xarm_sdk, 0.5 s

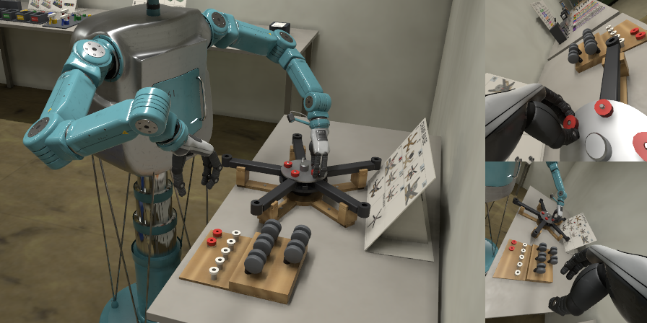R 473 -345 370, 0 0 -100, 26 97 0, 46, tips 15 16 125, 23 77 125, 6 77 126. L 428 304 112, -2 -3 -100, -72 69 0, 19, tips 15 -29 124, 24 -63 126, 6 -62 125. Base. Camera 1126 -1109 941, -51 73 -46, 81 58 2
right.set_servo_cartesian([472.9, -344.7, 369.5, -179.9, -0.1, 164.9])
right.set_gripper_position(408)
right.move_thumb(15.3, 16.1, 124.6)
right.move_index(23.3, 77.2, 125.5)
right.move_middle(6.0, 77.3, 125.8)
left.set_servo_cartesian([427.5, 304.0, 111.6, -179.9, -2.1, -133.6])
left.set_gripper_position(166)
left.move_thumb(14.9, -28.9, 124.3)
left.move_index(24.3, -63.3, 125.9)
left.move_middle(6.0, -62.0, 125.2)
base.move(0.0, 0.0, 0.0)

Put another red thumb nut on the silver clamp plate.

right.set_servo_cartesian([472.7, -344.6, 369.6, -179.9, -0.1, 164.9])
right.move_thumb(15.4, 16.2, 124.6)
right.move_index(23.2, 77.3, 125.4)
left.set_servo_cartesian([426.2, 302.1, 110.5, -179.9, -2.4, -151.0])
left.set_gripper_position(187)
left.move_thumb(15.0, -27.2, 124.5)
left.move_index(24.3, -64.9, 126.0)
left.move_middle(6.0, -63.4, 125.2)
base.move(0.0, 0.1, 0.0)
